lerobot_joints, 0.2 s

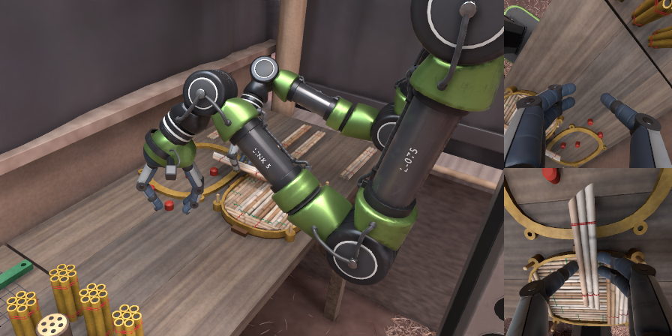R joints -1 7 100 45 -96 107, 515 -120 68, 1 9 -100, -11 -99 -9, 26, tips 0 -22 145, 12 21 146, -12 21 146. L joints -5 3 125 -22 -93 -152, 492 223 168, 0 0 -100, 87 50 0, 36, tips 0 27 145, 12 -26 147, -12 -26 146. Torso joints 645. Base. Camera 91 787 675, 34 -78 -53, -90 -43 5
{"right_j1.pos": -1.4, "right_j2.pos": 7.1, "right_j3.pos": 100.1, "right_j4.pos": 45.2, "right_j5.pos": -96.5, "right_j6.pos": 107.2, "right_grip.pos": 20, "right_thumb_x.pos": 0.0, "right_thumb_y.pos": -21.8, "right_thumb_z.pos": 145.2, "right_index_x.pos": 11.5, "right_index_y.pos": 21.0, "right_index_z.pos": 146.1, "right_middle_x.pos": -11.5, "right_middle_y.pos": 20.9, "right_middle_z.pos": 146.1, "left_j1.pos": -5.3, "left_j2.pos": 2.6, "left_j3.pos": 124.7, "left_j4.pos": -21.8, "left_j5.pos": -92.6, "left_j6.pos": -152.5, "left_grip.pos": 29, "left_thumb_x.pos": 0.0, "left_thumb_y.pos": 27.1, "left_thumb_z.pos": 145.2, "left_index_x.pos": 11.5, "left_index_y.pos": -25.8, "left_index_z.pos": 146.7, "left_middle_x.pos": -11.5, "left_middle_y.pos": -26.1, "left_middle_z.pos": 146.5, "t1.pos": 645.2, "forward.pos": 0.0, "left.pos": 0.0, "turn_left.pos": 0.0}

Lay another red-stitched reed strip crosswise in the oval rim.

{"right_j1.pos": -5.8, "right_j2.pos": 2.4, "right_j3.pos": 105.2, "right_j4.pos": 46.3, "right_j5.pos": -93.5, "right_j6.pos": 110.5, "right_grip.pos": 8, "right_thumb_x.pos": 0.0, "right_thumb_y.pos": -19.3, "right_thumb_z.pos": 144.6, "right_index_x.pos": 11.5, "right_index_y.pos": 19.2, "right_index_z.pos": 146.0, "right_middle_x.pos": -11.5, "right_middle_y.pos": 19.4, "right_middle_z.pos": 146.4, "left_j1.pos": -5.3, "left_j2.pos": 2.6, "left_j3.pos": 124.7, "left_j4.pos": -21.8, "left_j5.pos": -92.6, "left_j6.pos": -152.5, "left_grip.pos": 29, "left_thumb_x.pos": 0.0, "left_thumb_y.pos": 26.5, "left_thumb_z.pos": 145.3, "left_index_x.pos": 11.5, "left_index_y.pos": -25.5, "left_index_z.pos": 146.7, "left_middle_x.pos": -11.5, "left_middle_y.pos": -26.8, "left_middle_z.pos": 146.5, "t1.pos": 645.3, "forward.pos": 0.0, "left.pos": 0.2, "turn_left.pos": 0.0}
